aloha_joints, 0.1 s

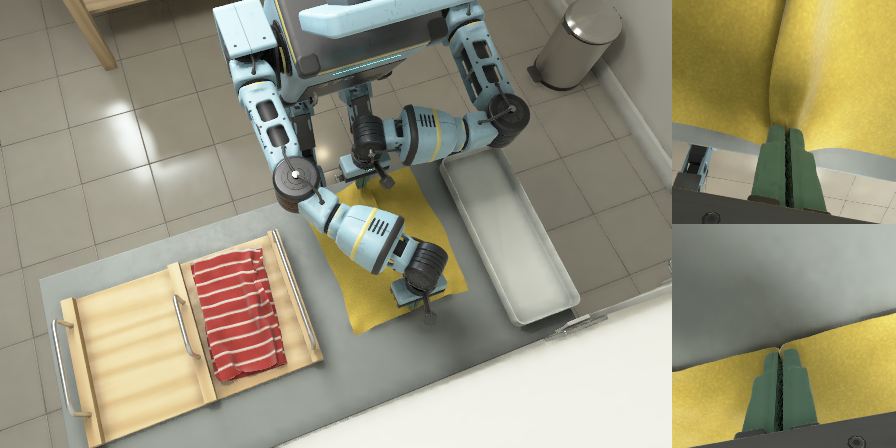R joints 115 5 -88 47 -99 84 -138, 679 -74 41, 16 -2 -99, -1 -100 2, 2. L joints 113 2 -87 108 84 -93 105, 353 -73 41, 5 -2 -100, 0 -100 2, 2. Torso joints 410. Base. Camera 827 -370 1205, -32 16 -94, 35 93 4
[1.966, 0.037, -1.524, 1.883, 1.465, -1.630, 1.840, 0.02, 2.010, 0.090, -1.543, 0.819, -1.726, 1.470, -2.403, 0.02, 0.410, 0.000, 0.000, 0.000]

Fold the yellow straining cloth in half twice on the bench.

[1.988, 0.041, -1.484, 1.891, 1.495, -1.645, 1.842, 0.03, 2.043, 0.096, -1.543, 0.843, -1.727, 1.499, -2.388, 0.00, 0.410, 0.000, 0.000, 0.000]
